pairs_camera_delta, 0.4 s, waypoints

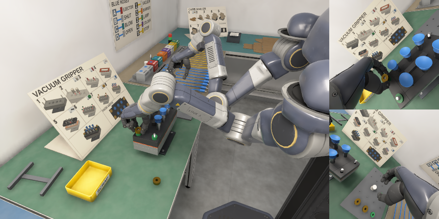R 66 -154 948, -1 82 57, -98 -12 16, 32, tips 15 23 124, 24 70 125, 7 70 126, -10 40 66, -21 39 60. L -92 70 732, 0 82 58, 84 32 -45, 17, tips 15 -30 124, 24 -61 125, 6 -63 126, -10 -40 64, -21 -39 58. Base. Camera 1411, 0 -82 -57

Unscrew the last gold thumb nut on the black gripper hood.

R: position x=-1 y=+0 z=+0 rotation rx=+0.1 ry=+0.0 rz=+0.0 grip=-1 thumb thumb_x=-1 thumb_y=+1 thumb_z=+0 index index_x=+0 index_y=+0 index_z=+0 middle middle_x=+0 middle_y=+0 middle_z=+0 ring ring_x=+0 ring_y=+0 ring_z=+0 little little_x=+0 little_y=+0 little_z=+0 | L: position x=-1 y=+0 z=-1 rotation rx=+0.0 ry=-39.2 rz=-27.3 grip=-17 thumb thumb_x=+6 thumb_y=-43 thumb_z=-24 index index_x=-4 index_y=+22 index_z=-11 middle middle_x=-1 middle_y=+26 middle_z=-14 ring ring_x=+0 ring_y=+0 ring_z=-4 little little_x=+1 little_y=-1 little_z=-4 | base forward=+0 left=+0 turn_left=+0.0
